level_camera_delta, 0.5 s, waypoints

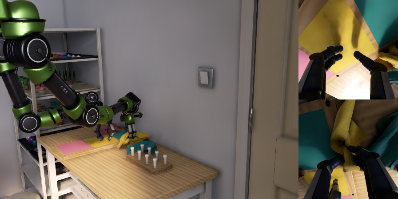R -122 559 1596, 5 100 4, 48 1 -88, 0, tips 0 -5 144, 12 7 146, -12 5 146. L -264 562 1594, -1 100 0, 99 1 -15, 26, tips 0 22 145, 12 -21 147, -12 -21 147. Base. Camera 1383, -1 21 98, 100 3 0

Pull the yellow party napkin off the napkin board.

R489498504500500500500t500531479i500474485m500476485 L503509488500500500499t500500500i500500500m500500500 B500500500
